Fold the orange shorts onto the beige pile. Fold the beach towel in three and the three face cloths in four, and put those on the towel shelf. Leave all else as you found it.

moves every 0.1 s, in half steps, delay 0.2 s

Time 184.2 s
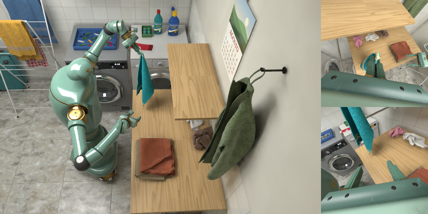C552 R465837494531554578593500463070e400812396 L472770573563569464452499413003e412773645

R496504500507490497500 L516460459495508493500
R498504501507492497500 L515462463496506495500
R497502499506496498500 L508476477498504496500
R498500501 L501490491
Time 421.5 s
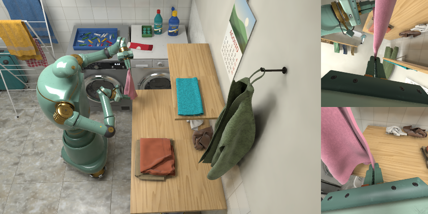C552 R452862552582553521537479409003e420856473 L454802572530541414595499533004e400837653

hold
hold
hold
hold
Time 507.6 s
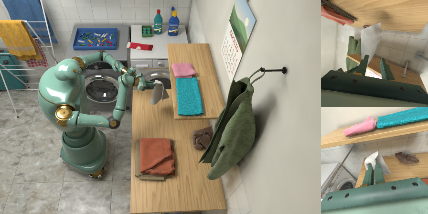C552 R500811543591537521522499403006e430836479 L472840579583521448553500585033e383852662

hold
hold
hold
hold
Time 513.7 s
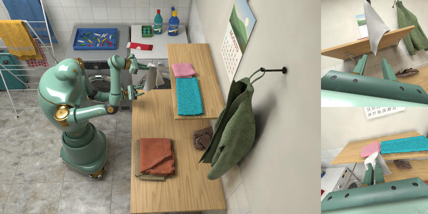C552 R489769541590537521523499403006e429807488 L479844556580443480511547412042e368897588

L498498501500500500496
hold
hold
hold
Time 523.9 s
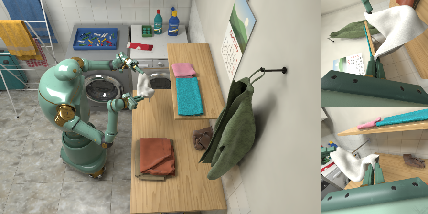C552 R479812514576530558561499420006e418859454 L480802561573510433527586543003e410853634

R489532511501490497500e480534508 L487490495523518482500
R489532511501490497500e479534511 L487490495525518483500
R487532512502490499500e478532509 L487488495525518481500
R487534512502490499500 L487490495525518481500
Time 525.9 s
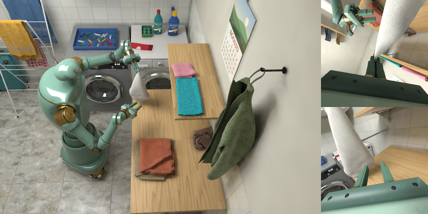C552 R470842524558524578580500440034e397883458 L471793555543537418585516551003e416832635

R469516456502494499500 L495498498507514491500
R469514456502494499500 L494496500506516489500
R470514458502494499500 L494496500506516489500
R470514458502494499500 L496498500507516491500
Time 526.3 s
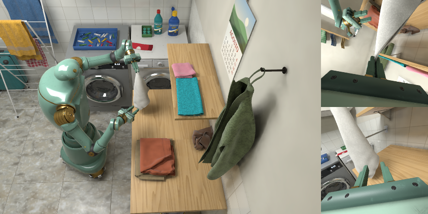C552 R464845514555522580582499443034e388886449 L470792555536539415590507542003e417831634

R471514460502494499500e461508479 L496500500505514491500
R482508477502496499500e477506492 L496498500502508495500
L498500501501504497500
R500500500
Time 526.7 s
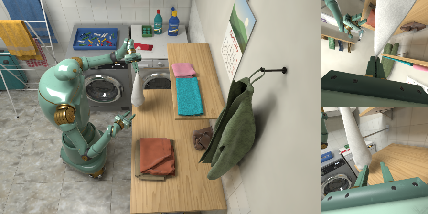C552 R459847506553521582584499446034e381887445 L469792555530540413594500533003e417830633

hold
hold
hold
L498498501
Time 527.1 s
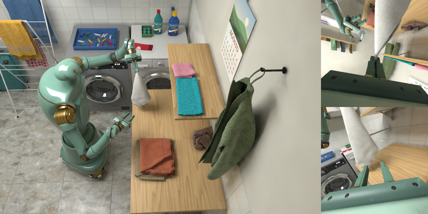C552 R458848505552521583585500447034e380887445 L469792555529540413595499532003e417830632

hold
hold
hold
hold
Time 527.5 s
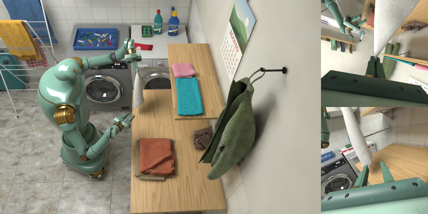C552 R458848505552521583585500447034e380887445 L469792555529540413595499532003e417830632

hold
hold
hold
hold
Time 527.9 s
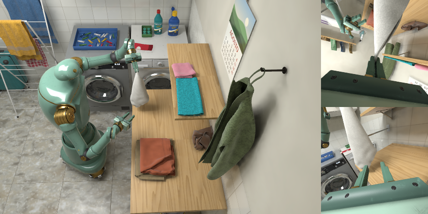C552 R458848505552521583585500447034e380887445 L469792555530540413595499532003e417830632

hold
hold
hold
hold
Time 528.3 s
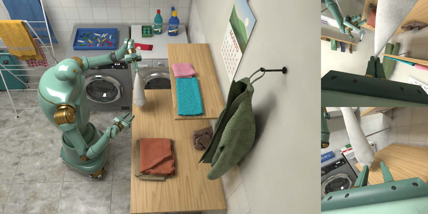C552 R458848505552521583585500447034e380887445 L469792555530540413595499532003e417830632

hold
hold
hold
hold
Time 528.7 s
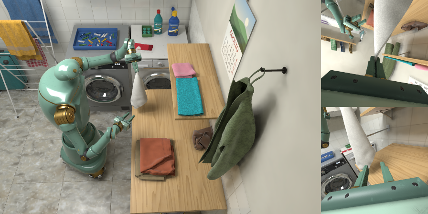C552 R458848505552521583585500447034e380887445 L469792555530540413595499532003e417830632

hold
hold
hold
hold
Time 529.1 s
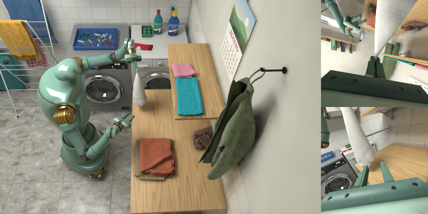C552 R458848505552521583585500447034e380887445 L469792555530540413595499532003e417830632

hold
hold
hold
hold
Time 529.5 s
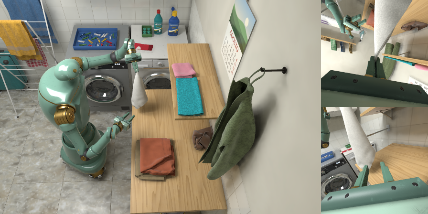C552 R458848505552521583585500447034e380887445 L469792555530540413595499532003e417830632

hold
hold
hold
hold
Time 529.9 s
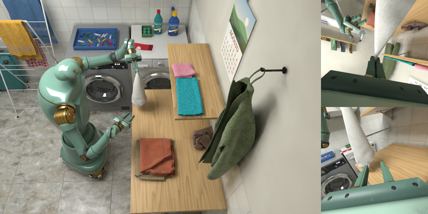C552 R458848505552521583585500447034e380887445 L469792555530540413595499532003e417830632

hold
hold
hold
hold
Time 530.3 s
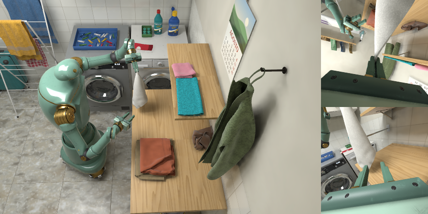C552 R458848505552521583585500447034e380887445 L469792555530540413595499532003e417830632

hold
hold
hold
hold
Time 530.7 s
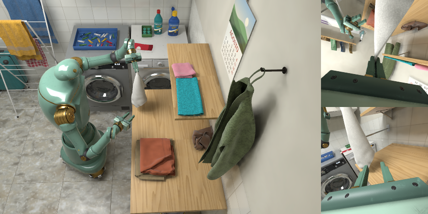C552 R458848505552521583585500447034e380887445 L469792555530540413595499532003e417830632

hold
hold
hold
hold
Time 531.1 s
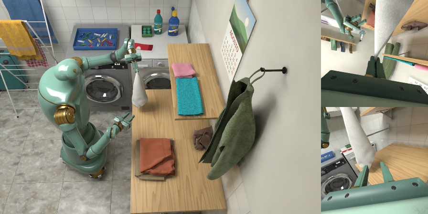C552 R458848505552521583585500447034e380887445 L469792555530540413595499532003e417830632

hold
hold
hold
hold
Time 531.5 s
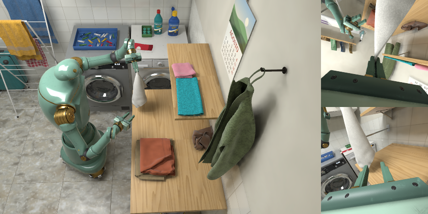C552 R458848505552521583585500447034e380887445 L469792555530540413595499532003e417830632

hold
hold
hold
hold
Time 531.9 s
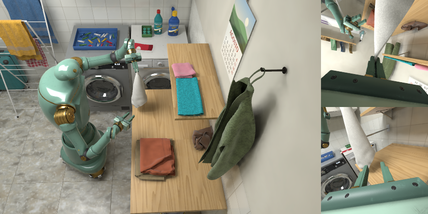C552 R458848505552521583585500447034e380887445 L469792555530540413595499532003e417830632

hold
hold
hold
hold
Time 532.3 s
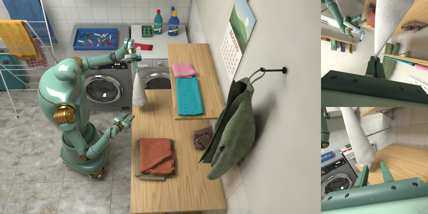C552 R458848505552521583585500447034e380887445 L469792555530540413595499532003e417830632

hold
hold
hold
hold
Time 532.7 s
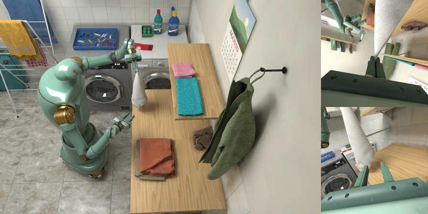C552 R458848505552521583585500447034e380887445 L469792555530540413595499532003e417830632

hold
hold
hold
hold
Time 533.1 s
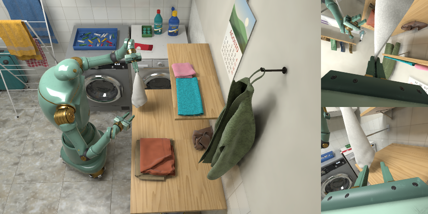C552 R458848505552521583585500447034e380887445 L469792555530540413595499532003e417830632

hold
hold
hold
hold
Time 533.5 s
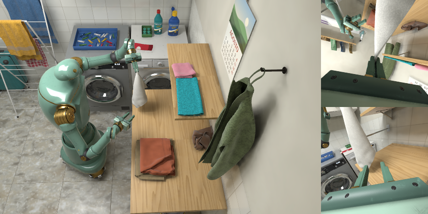C552 R458848505552521583585500447034e380887445 L469792555530540413595499532003e417830632

L503500501503488501500
L506500504504474505500
L506500504504468505500
L507500506503468503500
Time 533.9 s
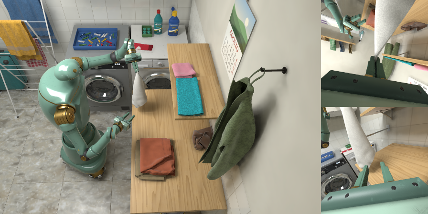C552 R458848505552521583585500447034e380887445 L470792555532541414594499535003e417830633

L509500505506468504500
L509500505506468504500
L508500508504468505500
L506502508504468505500
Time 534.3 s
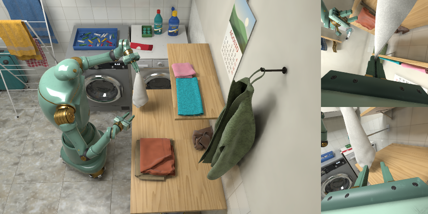C552 R458848505552521583585500447034e380887445 L472793556551545427582501558003e416826636

L506502508504468505500
L507502506504468505500
L505500507506468504500
L503500507506468504500
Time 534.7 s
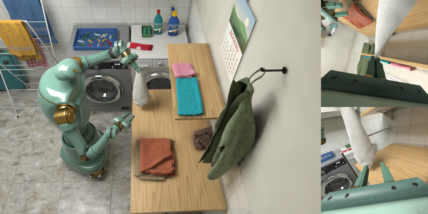C552 R458848505552521583585500447034e380887445 L473793558563549440568502573003e415822637

L504500509504468505500
L506500508504468505500
L505500507504468505500
L503500507506468504500
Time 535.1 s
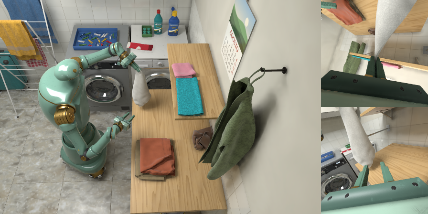C552 R458848505552521583585500447034e380887445 L475794560574553457549501587003e416815636

L504500509507468506500
L504500509505468507500
L503500507500468506500
L505500507498468505500
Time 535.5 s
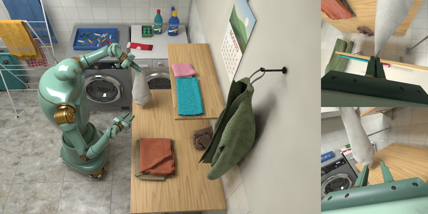C552 R458848505552521583585500447034e380887445 L476794563579557480525499597003e416804632

L505500507499468507500
L506500504499468507500
L504500505499468507500
L505502507498468505500
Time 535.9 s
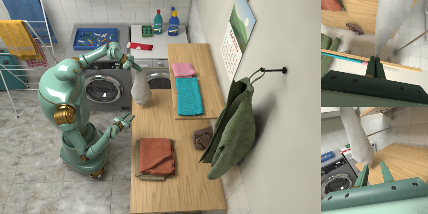C552 R458848505552521583585500447034e380887445 L477794564579561496505501600003e416798628

L502500506498468505500
L502500506499470507500
L502498506497468508500
L504500505496468506500
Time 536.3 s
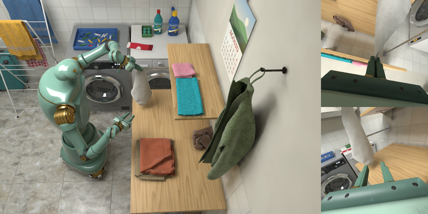C552 R458848505552521583585500447034e380887445 L478795566575565515479502598003e415789620

L504500505498468505500
L502500506499468507500
L502500506499468507500
L502500506498468505500
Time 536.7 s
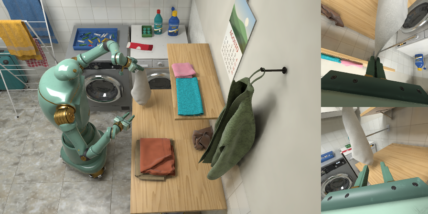C552 R458848505552521583585500447034e380887445 L478795567568568528460503591003e414784614

L502500504498470505500
L500500504496470506500
L500500504496468506500
L502500504499468507500
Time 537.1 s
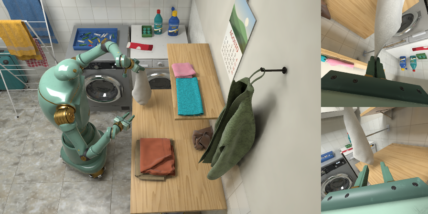C552 R458848505552521583585500447034e380887445 L479796568554572542438501578003e412778602

L501500502499468507500
L501500502498470505500
L499498503499482503500
R498498501 L499498503500494500500
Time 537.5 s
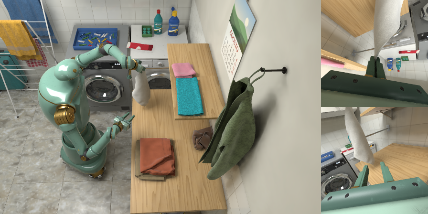C552 R458848505552521583585500447034e380887445 L479796569541575551423499563003e411777592

hold
L498500501
hold
hold
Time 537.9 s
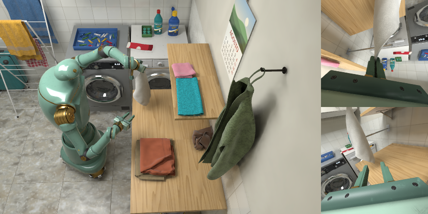C552 R458848505552521583585500447034e380887445 L479796570536576554418499557003e410777588

hold
L498498501500498500500
hold
hold
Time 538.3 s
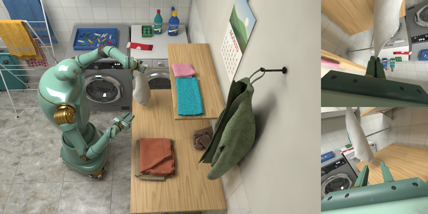C552 R458848505552521583585500447034e380887445 L478796569536576554418499557003e410777588

hold
hold
hold
hold
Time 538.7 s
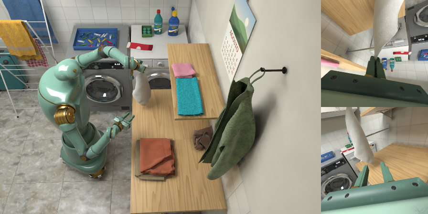C552 R458848505552521583585500447034e380887445 L478796569536576554418499557003e410777588

hold
hold
hold
hold
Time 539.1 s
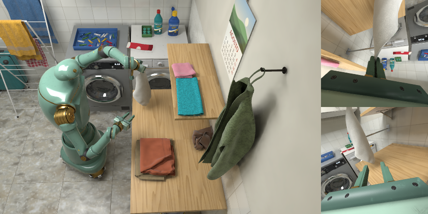C552 R458848505552521583585500447034e380887445 L478796569536576554418499557003e410777588

hold
hold
hold
hold
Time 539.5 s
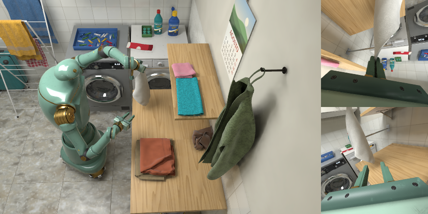C552 R458848505552521583585500447034e380887445 L478796569536576554418499557003e410777588

hold
hold
hold
hold
